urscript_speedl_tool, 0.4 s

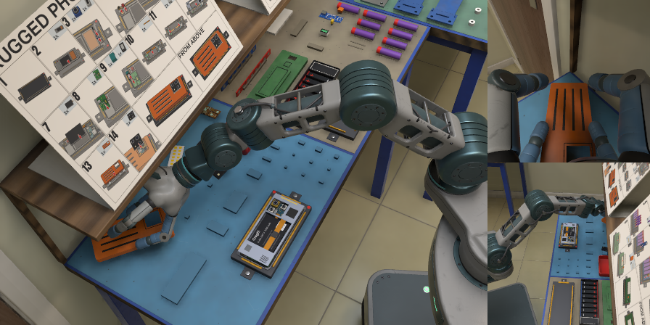R -320 977 573, -81 50 -30, 9 61 78, 88, tips 0 -50 158, 50 0 157, 0 57 158, -57 0 158. Base. Camera 1061, -6 81 58, 100 8 0

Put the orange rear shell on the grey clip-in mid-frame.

speedl(in_tool([-0.022, -0.003, -0.046, 0.06, -0.07, -0.06]), a=5)
rq_move(140)
set_thumb([0.000, 0.000, 0.000])
set_index([0.000, 0.000, 0.000])
set_middle([0.000, -0.013, -0.006])
set_ring([0.014, 0.000, -0.006])
set_base([0.000, 0.000, 0.000])
